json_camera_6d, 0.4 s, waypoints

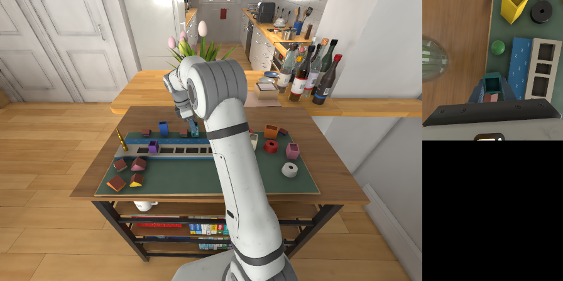R -80 -66 810, 24 68 69, 20 66 -72, 36. Base. Head -15 42. Camera 553, 0 -74 -67
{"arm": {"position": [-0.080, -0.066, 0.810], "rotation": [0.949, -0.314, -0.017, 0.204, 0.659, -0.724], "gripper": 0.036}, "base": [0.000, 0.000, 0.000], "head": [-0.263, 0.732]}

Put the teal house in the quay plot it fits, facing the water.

{"arm": {"position": [-0.082, -0.094, 0.777], "rotation": [0.906, -0.412, 0.093, 0.357, 0.630, -0.690], "gripper": 0.026}, "base": [0.001, 0.000, 0.000], "head": [-0.256, 0.729]}
